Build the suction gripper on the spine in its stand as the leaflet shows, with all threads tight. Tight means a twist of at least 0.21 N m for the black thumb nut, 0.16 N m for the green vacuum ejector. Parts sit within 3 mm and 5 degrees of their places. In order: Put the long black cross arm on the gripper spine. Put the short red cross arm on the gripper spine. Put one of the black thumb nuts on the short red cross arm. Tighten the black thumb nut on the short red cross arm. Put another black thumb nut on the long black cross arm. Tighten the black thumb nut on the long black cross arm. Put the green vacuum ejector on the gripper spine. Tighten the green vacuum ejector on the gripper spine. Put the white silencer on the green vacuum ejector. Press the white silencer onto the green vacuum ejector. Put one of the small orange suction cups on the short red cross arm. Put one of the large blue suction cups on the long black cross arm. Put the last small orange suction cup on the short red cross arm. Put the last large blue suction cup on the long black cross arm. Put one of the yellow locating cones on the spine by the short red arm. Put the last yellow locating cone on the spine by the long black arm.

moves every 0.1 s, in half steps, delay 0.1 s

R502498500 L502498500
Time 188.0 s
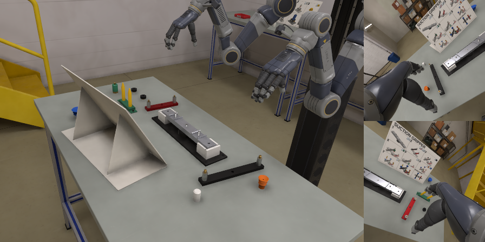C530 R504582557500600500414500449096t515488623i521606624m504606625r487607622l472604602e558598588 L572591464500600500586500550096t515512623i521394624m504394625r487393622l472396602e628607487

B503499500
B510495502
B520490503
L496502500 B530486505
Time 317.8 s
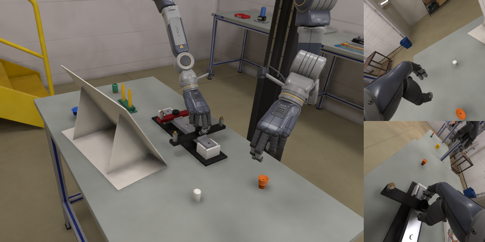C530 R522636482500600499565499424037t515521624i524573625m506573625r490540566l479539559e481523540 L558607408500600500567500574044t515483624i523424626m506424625r490460566l479461559e608596484

R502496496500386500500e519544476
R500498498500388500500e520576483
R496498500500388502500e535582473
R496500500502390502500
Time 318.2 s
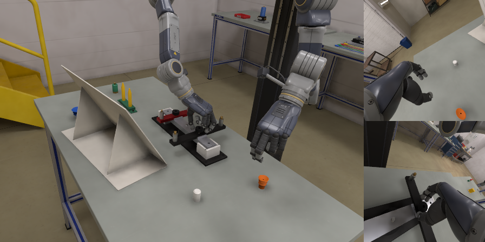C530 R522636482500600499600500500037t515521624i524573625m506573625r490540566l479539559e486535536 L558607408500600500567500574044t515483624i523424626m506424625r490460566l479461559e608595484

R500500498502390502500
R504496496500388500500e592536428
R506496496500388500500
R506500500500388500500
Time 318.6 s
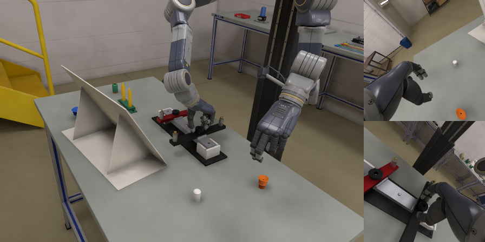C530 R521636482500600500566500575037t515521624i524573625m506573625r490540566l479539559e504542521 L558608408500600500567500574044t515483624i523424626m506424625r490460566l479461559e608596484

R504498500500390500500
R504498500500406500500e553502473
R504498498500428500500
R504500500500460500500
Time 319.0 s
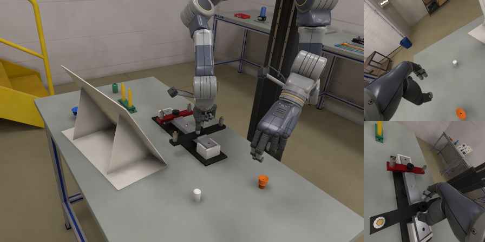C530 R521636482501600501508499600037t515521624i524573625m506573625r490540566l479539559e515542516 L558607408500600500567500574044t515483624i523424626m506424625r490460566l479461559e608596484

hold
hold
hold
Rt500504500i500495500m500495500
R502498504498504500500
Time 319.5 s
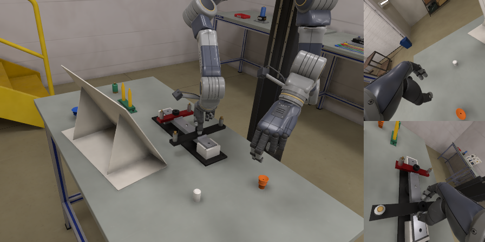C530 R521636481500600501497499600037t515521624i524573625m506573625r490540566l479539559e517542515 L558607408500600500567500574044t515483624i523424626m506424625r490460566l479461559e608596484

R502498504498506500500t500504500i500495500m500495500
R502498502500506502500t500504500i500495500m500495500
R502498502500506500500t500499500i500495500m500495500
R502498502500510500500i500495500m500495500
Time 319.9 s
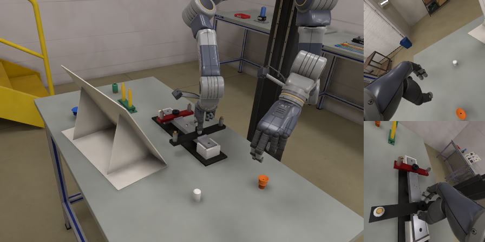C530 R522636481500600500500500600025t515525624i524565625m506565626r490540566l479539559e516542515 L558607408500600500567500574044t515483624i523424626m506424625r490460566l479461559e608596484

R500498504500532500500t500504499i499499499m500498499
R500498502500558500500t501513497i499495498m500495497r500500498l500500499
R500500502498584500500t502520495i498492497m499491496r500500497l500500497
R500500502498604500500t502521494i499490497m499489495r500500497
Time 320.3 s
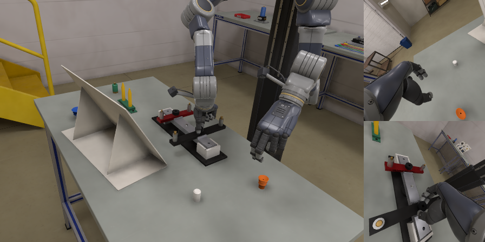C530 R522635481500600501524499597023t515526624i524564625m507564625r490540565l479539559e514544516 L558607408500600500567500574044t515483624i523424626m506424625r490460566l479461559e608596484

R502498504500612500500r500500497l501501497
R502500504500612500500i498490497r500500497
R502500502498612500500r500500497l501501498
R502500502498612500500r500500497l500500498
